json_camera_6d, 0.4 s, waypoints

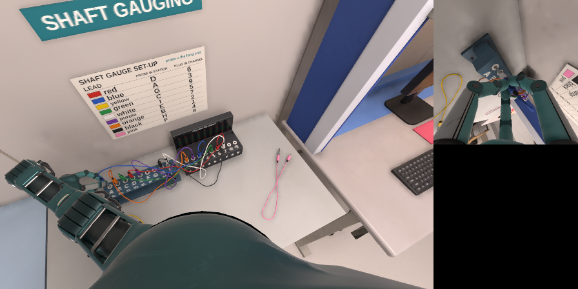R -432 143 752, 40 0 92, 42 -89 -18, 3, tips 0 -3 147, 12 7 152, -12 7 152. Base. Camera 1706, 0 -56 -83
{"arm": {"position": [-0.432, 0.143, 0.752], "rotation": [-0.814, -0.459, 0.356, 0.421, -0.889, -0.181], "gripper": 0.003, "thumb": [0.000, -0.003, 0.147], "index": [0.012, 0.007, 0.152], "middle": [-0.012, 0.007, 0.152]}, "base": [0.000, 0.000, 0.000]}

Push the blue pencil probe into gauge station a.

{"arm": {"position": [-0.432, 0.147, 0.759], "rotation": [-0.814, -0.459, 0.356, 0.421, -0.889, -0.182], "gripper": 0.000, "thumb": [0.000, -0.001, 0.145], "index": [-0.006, -0.003, 0.141], "middle": [0.006, -0.003, 0.141]}, "base": [0.000, 0.000, 0.000]}
